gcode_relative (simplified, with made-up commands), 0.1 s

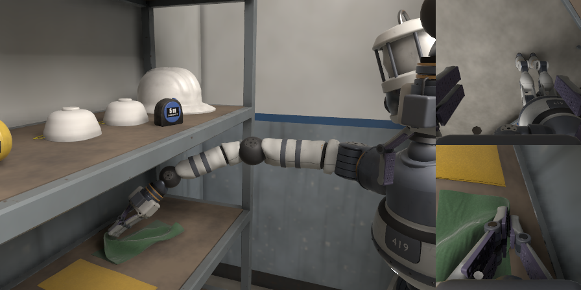R 662 -514 810, 77 -1 -64, 39 -78 49, 2. L 339 220 1134, 0 0 -100, 0 -100 0, 120. Camera 748 501 1309, -38 -90 -23, -92 39 0

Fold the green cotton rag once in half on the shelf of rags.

T1 G91 G1 X-1.2 Y0.2 Z-2.3 A0.5 B1.0 C-0.5 S0.0
